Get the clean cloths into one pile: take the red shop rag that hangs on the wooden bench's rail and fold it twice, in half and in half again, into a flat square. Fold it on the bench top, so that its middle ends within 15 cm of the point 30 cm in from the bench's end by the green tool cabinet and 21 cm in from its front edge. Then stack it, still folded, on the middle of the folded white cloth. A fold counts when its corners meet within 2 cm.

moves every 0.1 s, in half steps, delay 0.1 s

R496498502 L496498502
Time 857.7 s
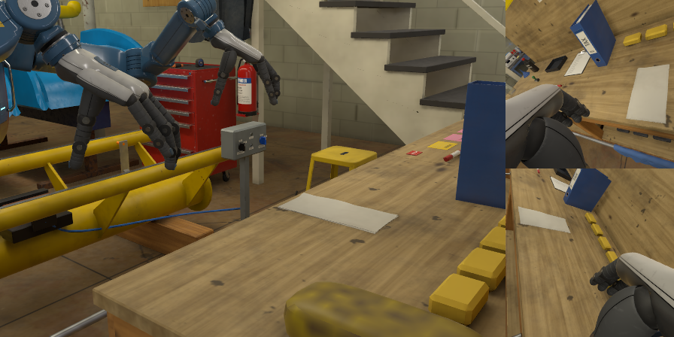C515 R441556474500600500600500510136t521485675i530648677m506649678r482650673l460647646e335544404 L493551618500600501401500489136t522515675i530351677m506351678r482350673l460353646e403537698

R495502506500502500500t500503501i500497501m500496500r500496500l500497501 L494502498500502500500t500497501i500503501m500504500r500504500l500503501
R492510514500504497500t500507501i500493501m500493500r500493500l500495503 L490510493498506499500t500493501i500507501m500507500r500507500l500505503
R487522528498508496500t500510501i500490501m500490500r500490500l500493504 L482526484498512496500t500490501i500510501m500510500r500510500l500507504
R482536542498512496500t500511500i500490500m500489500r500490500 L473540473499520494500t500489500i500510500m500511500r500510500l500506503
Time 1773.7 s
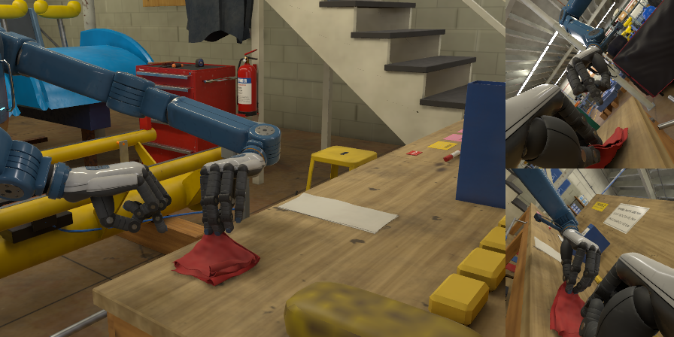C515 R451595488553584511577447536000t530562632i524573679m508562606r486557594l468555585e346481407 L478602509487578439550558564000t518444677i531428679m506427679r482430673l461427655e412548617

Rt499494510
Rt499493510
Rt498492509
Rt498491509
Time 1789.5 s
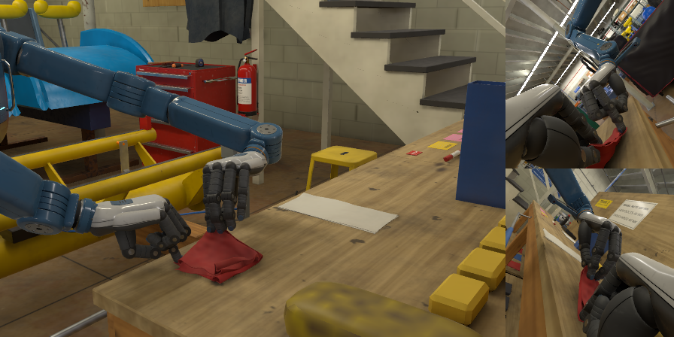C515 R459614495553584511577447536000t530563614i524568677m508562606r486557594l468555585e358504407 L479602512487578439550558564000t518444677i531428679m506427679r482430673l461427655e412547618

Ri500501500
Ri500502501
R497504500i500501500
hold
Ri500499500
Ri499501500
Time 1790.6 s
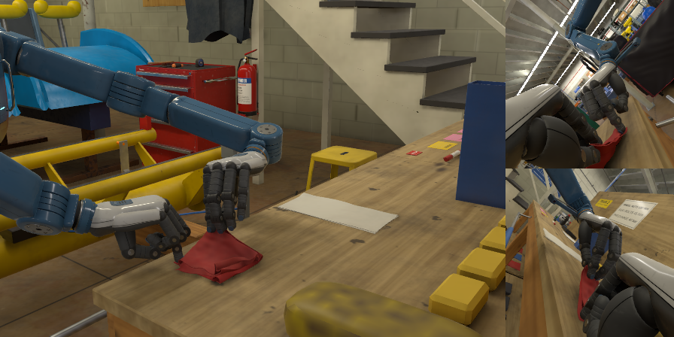C515 R458614495553584511577447536000t530563614i524571677m508562606r486557594l468555585e358504407 L479602512487578439550558564000t518444677i531428679m506427679r482430673l461427655e412547617

Ri501495499 Lt504486496i499508497m500505498
Lt504489497i499507498m500504498
Lt504490497i499506498
Lt504492498m500503498
Ri500495498 Li499505498
L494496505
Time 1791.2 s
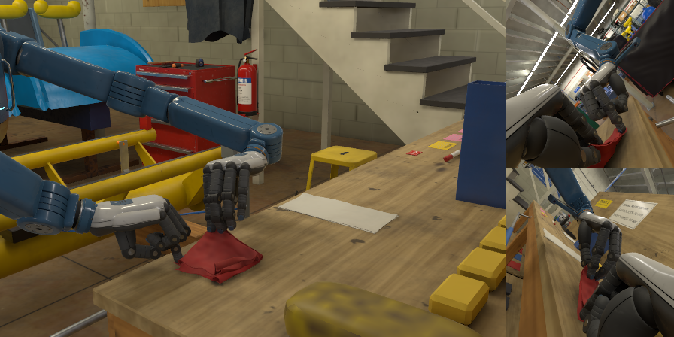C515 R459614495553584511577447536000t530563614i524569677m508562606r486557594l468555585e358504407 L479602512487578439550558564000t518445677i531428679m505427679r482430673l461427655e412547617

L495496506
Ri501495498 L497496508
L497496508
Ri501494498 L497496508
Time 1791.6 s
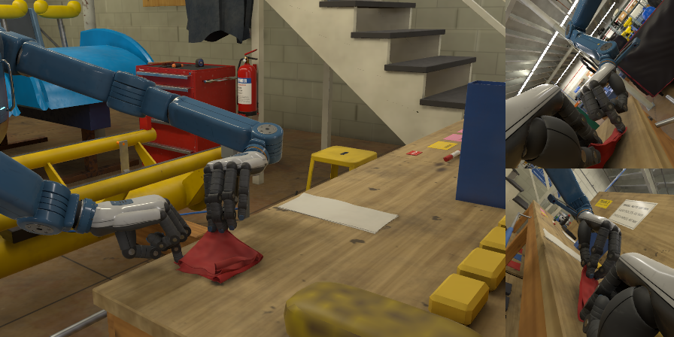C515 R459614496553584511577447536000t530563614i524569677m508562606r486557594l468555585e358504407 L479602512487578439550558564000t518445678i531429678m505427678r482430673l461427655e412547618

Ri501493497 L497496508501498498500
L497496508
L496496509
Ri501493497 Lt504491498
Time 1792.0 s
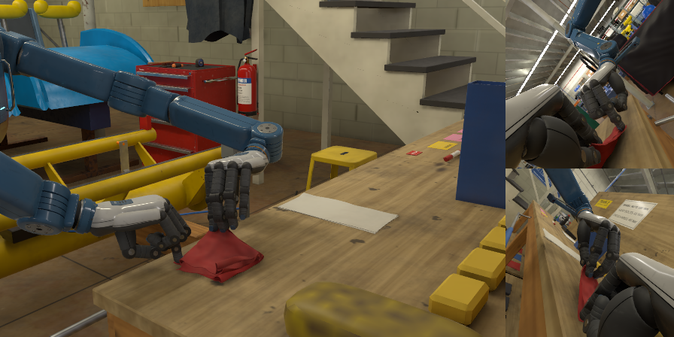C515 R459614496553584511577447536000t530563614i524569677m508562606r486557594l468555585e358504407 L480602513488579440550557565000t518446678i531429678m505427678r482430673l461427655e413547619

Ri501491497
Ri500496499
Ri502489496
Ri502488495
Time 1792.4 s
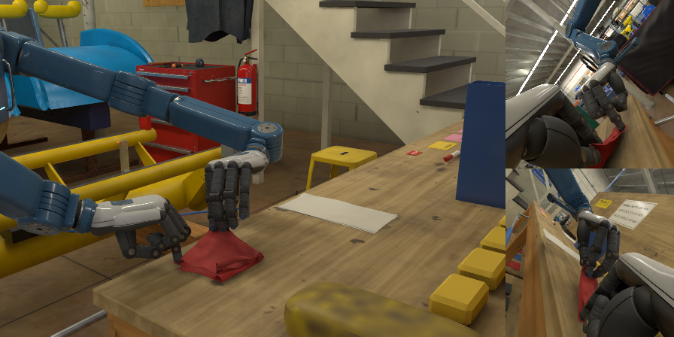C515 R459614496553584511577447536000t530563614i524568677m508562606r486557594l468555585e358504407 L480602513488579440550557565000t518446678i531429678m505427678r482430673l461427655e413548620

Ri502487494 L493496503t504489497i499505498m501503499
Ri502488495 L493498503t504488497
Ri502487494 L493498503t504486496i499507498m501504498
Ri503486494 L493496500t504485496
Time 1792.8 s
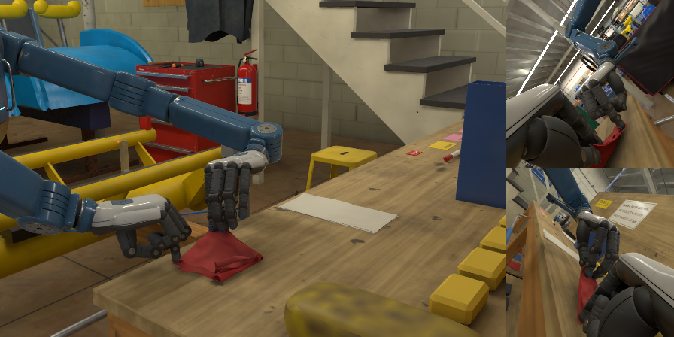C515 R459614496553584511577447536000t530563614i525564675m508562606r486557594l468555585e358504407 L479602513488579440550557565000t518445678i531429678m506427679r482430673l461427655e413548620

Ri502487494 Lt505483495i498508497m500505498
Lt504483494i498510496
Ri501491496 Lt505482494i498512496m500506497
Ri497490495 Lt505481494
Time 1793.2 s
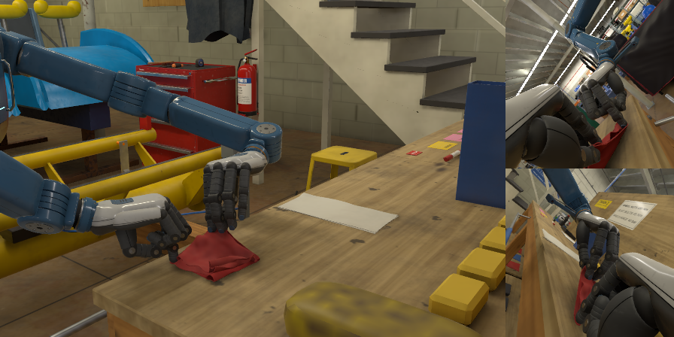C515 R459613495553584511577447536000t530563614i531559673m508562606r486557594l468555585e358504407 L479602513488579440550557565000t518444677i530426679m505426679r482430673l461427655e413548620

Ri497493496
Ri500492496
Ri500493497
L495496504
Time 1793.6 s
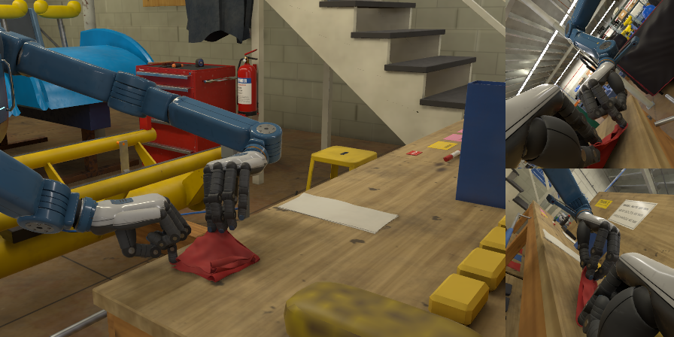C515 R459613496553584511577447536000t530563614i526559673m508562606r486557594l468555585e358504407 L479602513488579439550557565000t518444677i530426679m505426679r482430673l461427655e413548620

Ri501494497
R497504498i501494496
R498500499i500495497 Lt504486496i499510497m501505498
R496492499 Lt504488496i499509497
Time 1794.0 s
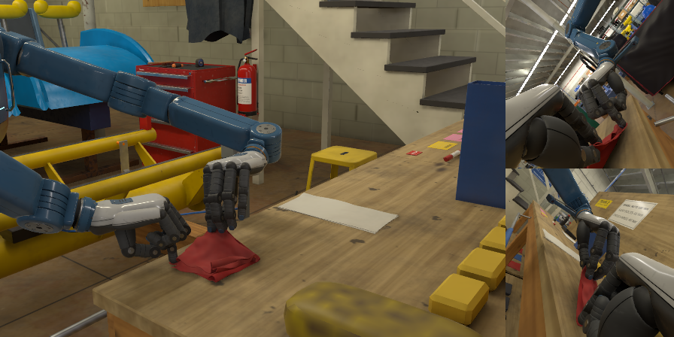C515 R459613496553584511577447536000t530563614i526559673m508562606r486557594l468555585e358504407 L479602513488579440550557565000t518444677i530427679m505426679r482430673l461427655e413548620

R494480498e491496499 Lt504486496i499510497
R492466497e476494492 Lt504487496i499508497
R491460496i498506503 Lt504489497i499507498m500504498
R492462494i498508504e456510486
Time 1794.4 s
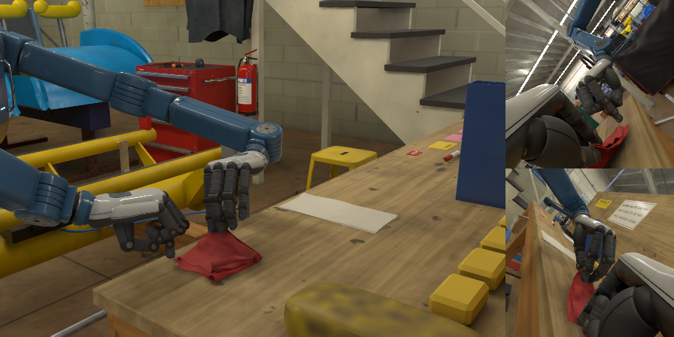C515 R458609495552584511577447536000t530563614i527556672m508562606r486557594l468555585e354504405 L479602513488579440550557565000t518444677i531427679m506427679r482430673l461427655e413548621

R495466494e459514488
R496468495500498500500i499503501e475498494
R499468494499496502500i499504501e496468502
R508462486497492508500e518422513
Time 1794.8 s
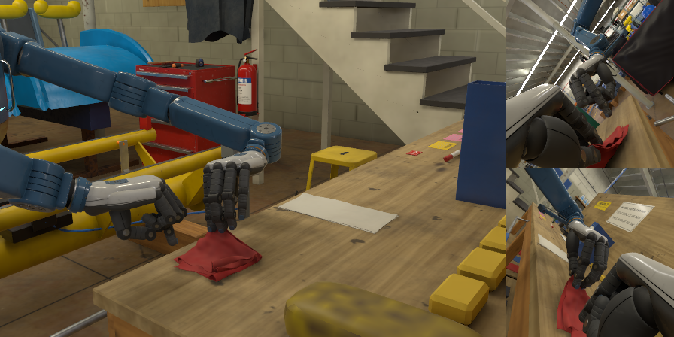C515 R457602493552584511577447537000t530562614i525565676m508562606r486557594l468555585e345505403 L479602513488579440550557565000t518444677i531427679m505427679r482430673l461427655e413548621

R519456477493490513500i500502501e523402519
R535456469492484519500i500502501e524408525
R546462464491478523500i500503501e531422529
R554462463490476525500
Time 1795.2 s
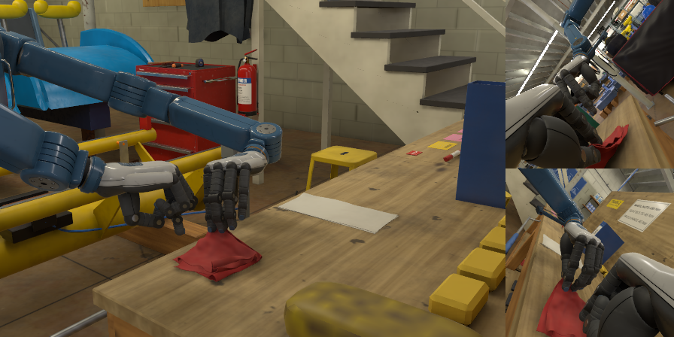C515 R463594488542590512577458547000t530563614i525567677m508562606r486557594l468555585e348487406 L479602513488579440550557565000t518444677i531427679m505427679r482430673l461427655e413548620

R556464466490476525500
R558470480490476525500
R558480498490476525500
R560490516489478522500
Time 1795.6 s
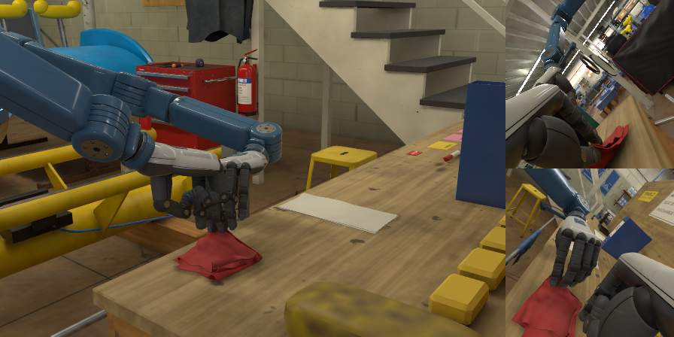C515 R475589482521597510573477564000t530563614i525566676m508562606r486557594l468555585e357475413 L479602513488579440550557565000t518444677i531427679m505427679r482430673l461427655e413548621

R558498525490480520500
R544500524492484514500
R527498517496490509500 L493496503
R510496507
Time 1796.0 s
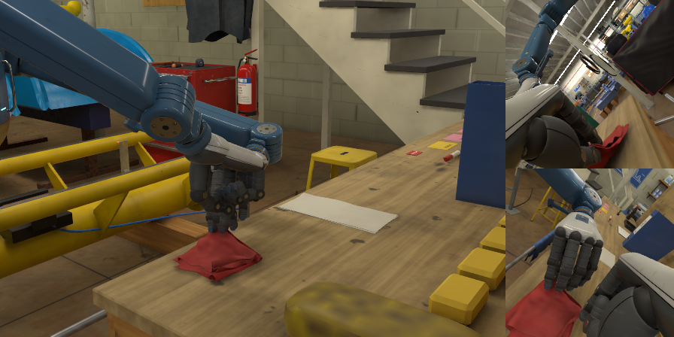C515 R486589486505600505566493575000t530563614i525566676m508562606r486557594l468555585e376472425 L480603513488579440550557565000t518444677i531427679m505427679r482430673l461427655e413548621

hold
R494496501500500497500
hold
hold
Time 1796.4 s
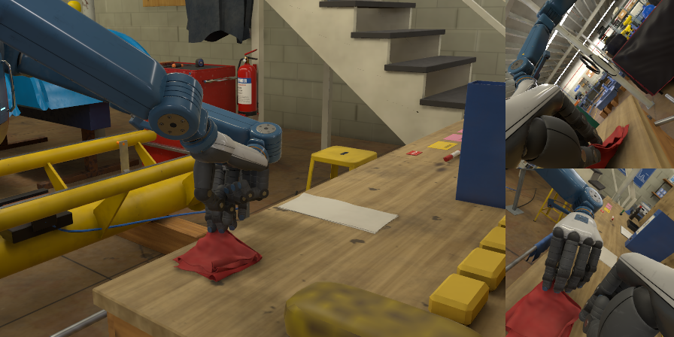C515 R487589487504600505565493576000t530563614i525566676m508562606r486557594l468555585e379472426 L479602513488579440550557565000t518444677i531427679m505427679r482430673l461427655e413548621

hold
R498498503 L495498504502500497500
L495500504506500495500
L495502504511500488500
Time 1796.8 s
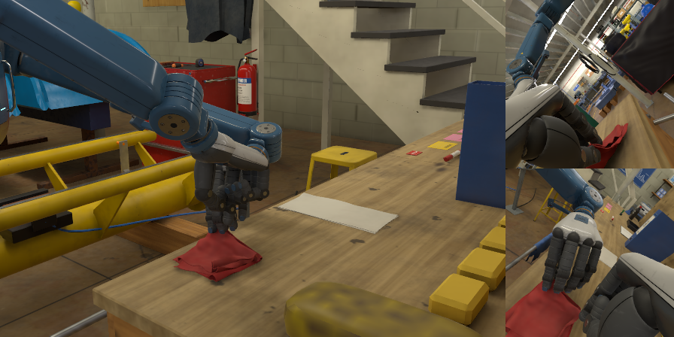C515 R487589487505600505565493576000t530563614i525566676m508562606r486557594l468555585e379472426 L480603513489580441551556566000t518444677i531427679m505427679r482430673l461427655e413548621

L495506504516500484500
L496508505518500481500t504489497
L498510503520500480500t504487496i498509497
L498508503520500480500t504485496i498510497m501505498e508468499
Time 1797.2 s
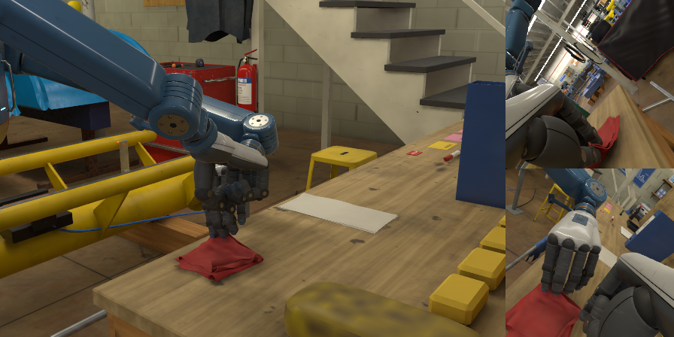C515 R487589487505600505565493576000t530563614i525566676m508562606r486557594l468555585e379472426 L480606514499587452556541572000t518444677i531427679m505427679r482430673l461427655e415545626

R497496500 L496506502517500483500t504484495i498510496
L498502503512500487500t504482494i499511496m501506497
L496502502509500491500t505481494i499512496
L498498503t504484495i499511496m500506497
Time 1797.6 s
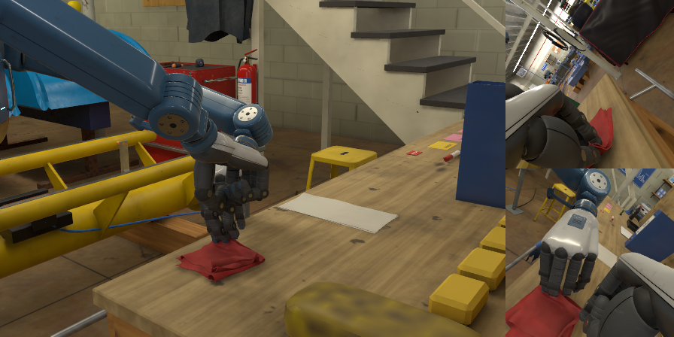C515 R487589487505600505565493576000t530563614i525566676m508562606r486557594l468555585e379472426 L481608514509592463560525576000t518444677i531427679m506427679r482430673l461427655e416539629

Lt504488496i499508497m500504498
Lt503490497
hold
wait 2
L497498500
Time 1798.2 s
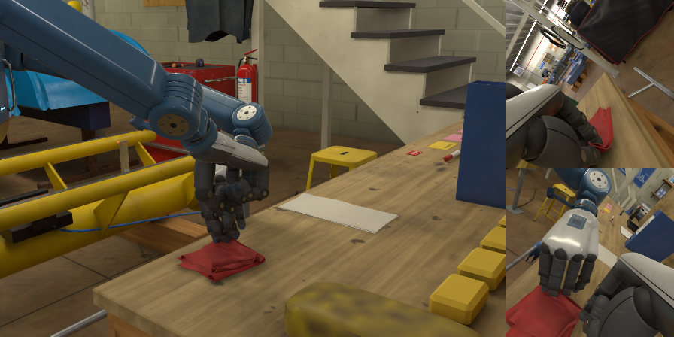C515 R487589487505600505565493576000t530563614i525566676m508562606r486557594l468555585e379472426 L481608514510593463560524576000t518444677i531427679m505427679r482430673l461427655e417538629

hold
hold
hold
L498496503t503492498i499505499m500501499r500498500l500498500
Lt503502499i499494500m500492499r500490500l499489501
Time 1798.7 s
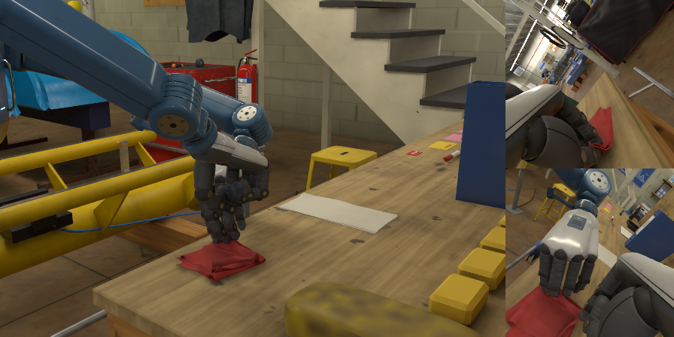C515 R487589487505600505565493576000t530563614i525566676m508562606r486557594l468555585e379472426 L481608514510593463560524576000t518444677i531427679m505427679r482430673l461427655e416538629

L499494504t503514499i499483500m500482500r499474502l499478501
L501490506t503518499i499479499m501486499r500481500l500479500
L501486508t501516500i500482499m500486500r501491498l501488499
L501482508t500507500i500492499r501495498l501493499
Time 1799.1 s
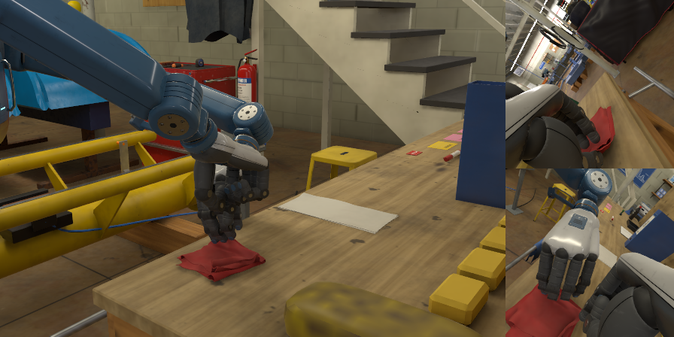C515 R487589487505600505565493576000t530563614i525566676m508562606r486557594l468555585e379472426 L482608514510593463560524576021t521455676i530413679m506412678r482409674l460408656e417538629

L501470508
L498458506
L495446504
L492438501e504464501
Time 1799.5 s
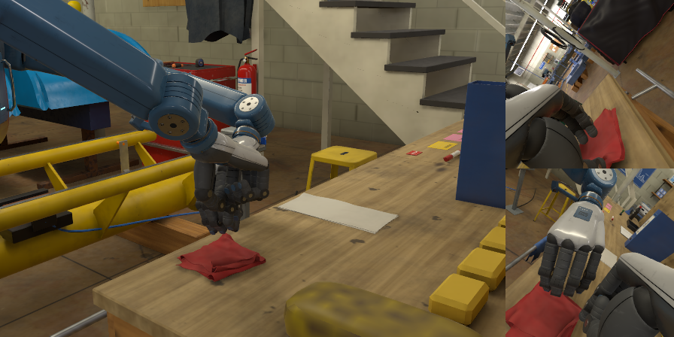C515 R487589487505600505565493576000t530563614i525566676m508562606r486557594l468555585e379472426 L483602516510593463560524576036t521462676i530405678m505405678r483405672l461401655e417535631

L491436506e505464504
L491440513
L491456513500500500500
L493472510
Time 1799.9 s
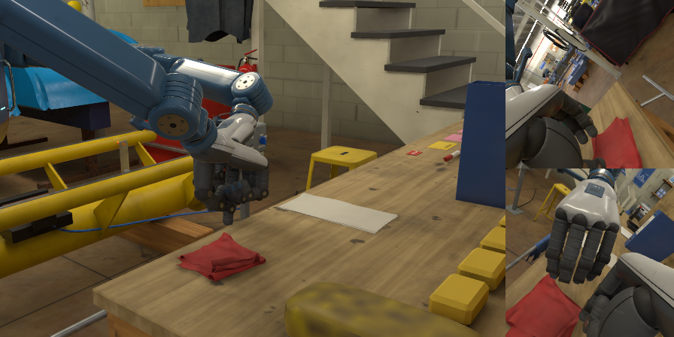C515 R487589487505600505565493576000t530563614i525566676m508562606r486557594l468555585e379472426 L481589517510593464560523576036t521462676i530405678m505405678r483404672l461401655e419528636

L495486506
hold
hold
R491498491504502495500
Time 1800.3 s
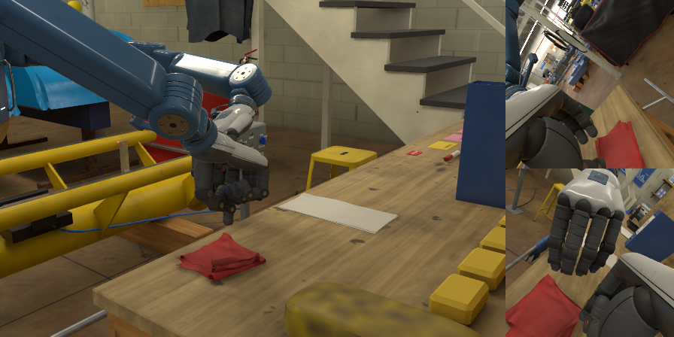C515 R487589487505600505565493576000t530563614i525566676m508562606r486557594l468555585e379472426 L481586518510593464560523577036t521462676i530405678m505405678r483404672l461401655e419526638

R485498477509504491500
R474502457514506488500 L496496502
R468506445518508481500e423578432
R465518443521510478500e413596432
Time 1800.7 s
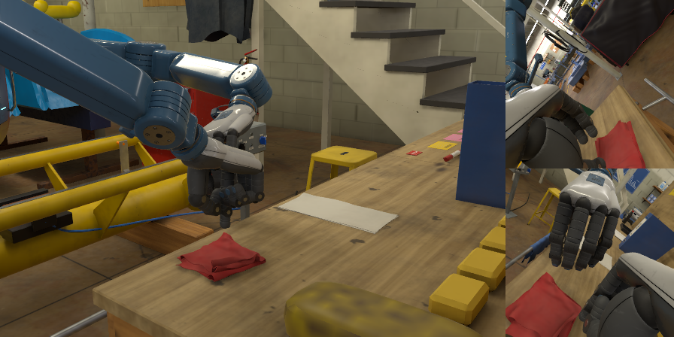C515 R485589482510599511566485573000t530563614i525566676m508562606r486557594l468555585e371479418 L481586518510593464560524576036t521462676i530405678m505405678r483404672l461401655e419526638

R466528451522510479500e419612442
R471536465520510482500e428610456
R478536476516508484500e447594471
R480532483513506485500e461576482
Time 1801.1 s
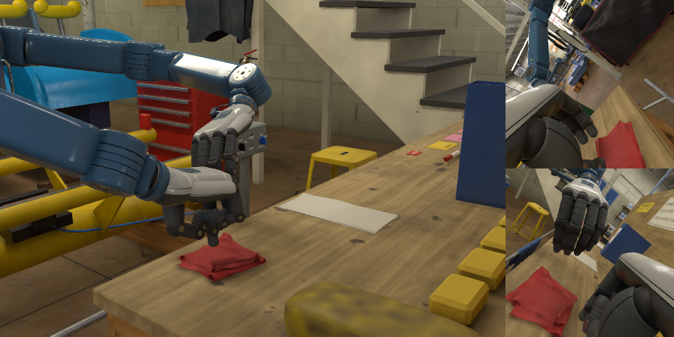C515 R479595472526593524567464565000t530563614i525566676m508562606r486557594l468555585e352500405 L481586518510593464560523577036t521462676i530405678m505405678r483404672l461401655e419526638

R483522486511506488500 L498496503
R487514488507504493500
hold
R493496500501500498500
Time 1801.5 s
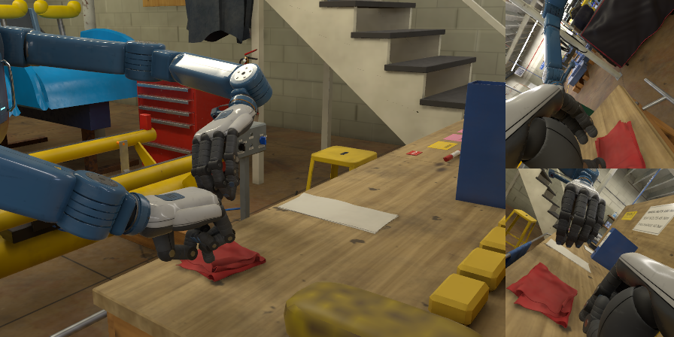C515 R477601469535589531566454559000t530563614i525566676m508562606r486557594l468555585e344512402 L481586518510593464560523576036t521462676i530405678m505405678r483404672l461401655e419526638

hold
hold
hold
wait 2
R498492503
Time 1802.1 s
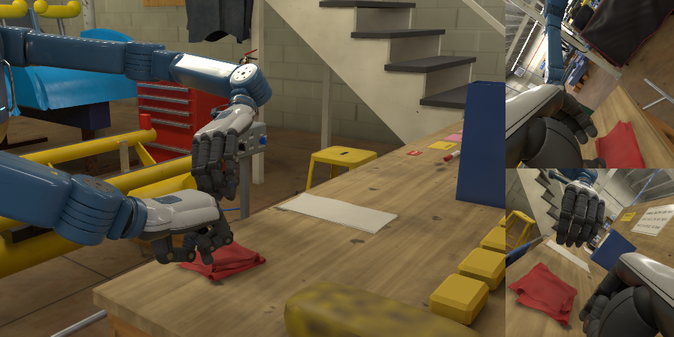C515 R477602469535588531566453558000t530563614i525566676m508562606r486557594l468555585e343512402 L481586518510593464560523576036t521462676i530405678m505405678r483404672l461401655e419526638

hold
hold
hold
hold
Le497522480
